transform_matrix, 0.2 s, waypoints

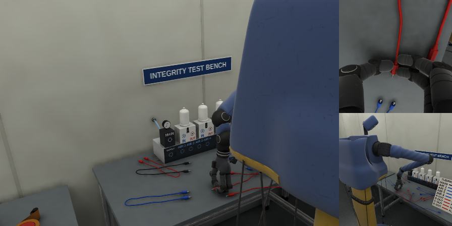R 468 -87 3, 3 14 -99, -97 25 1, 5, tips 0 -15 158, 15 12 158, -15 12 160. Base. Camera -361 719 799, 79 -52 -32, -57 -82 -6
matrix: -0.246 -0.969 0.027 0.468 -0.959 0.248 0.135 -0.087 -0.138 0.007 -0.990 0.003; gripper: 0.005; thumb: 0.000 -0.015 0.158; index: 0.015 0.012 0.158; middle: -0.015 0.012 0.160
base: 0.000 0.000 0.000

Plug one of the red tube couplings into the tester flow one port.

matrix: -0.238 -0.971 0.029 0.469 -0.961 0.239 0.139 -0.086 -0.141 0.005 -0.990 0.003; gripper: 0.001; thumb: 0.000 0.004 0.146; index: 0.015 -0.002 0.152; middle: -0.015 -0.005 0.151
base: 0.000 0.000 -0.001
